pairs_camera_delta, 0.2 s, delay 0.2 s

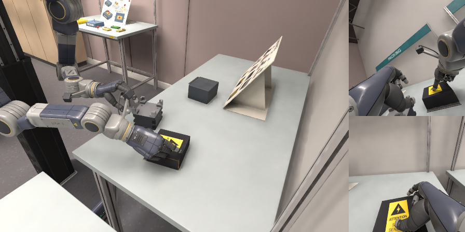R -18 95 663, 55 32 77, 71 32 -63, 48, tips 18 3 124, 15 90 125, 6 43 74, -10 40 66, -21 39 60. L -154 -38 726, 74 66 11, -62 63 47, 24, tips 15 -19 125, 15 -74 126, 7 -43 74, -10 -40 66, -21 -39 60. Base. Camera 527, 3 -81 -58

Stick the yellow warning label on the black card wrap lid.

R: position x=-2 y=-9 z=-28 rotation rx=-0.3 ry=+0.0 rz=+0.1 grip=-1 thumb thumb_x=-5 thumb_y=+0 thumb_z=+0 index index_x=+0 index_y=+0 index_z=+1 middle middle_x=+0 middle_y=+0 middle_z=+0 ring ring_x=+0 ring_y=+0 ring_z=+0 little little_x=+0 little_y=+0 little_z=+0 | L: position x=+1 y=+0 z=+0 rotation rx=+0.0 ry=+0.0 rz=+0.0 thumb thumb_x=+0 thumb_y=+0 thumb_z=+0 index index_x=+0 index_y=+0 index_z=+0 middle middle_x=+0 middle_y=+0 middle_z=+0 ring ring_x=+0 ring_y=+0 ring_z=+0 little little_x=+0 little_y=+0 little_z=+0 | base forward=+0 left=+0 turn_left=+0.0
